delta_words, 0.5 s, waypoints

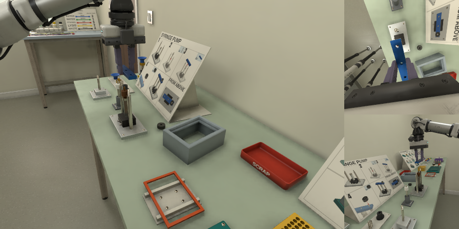R -131 181 610, 0 100 0, 88 -1 48, 23. Base. Camera 397, 2 48 88, 100 -3 0

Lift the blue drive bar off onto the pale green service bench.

R right 58 down 42 near 105 tipaway 0 close 23 B500500500
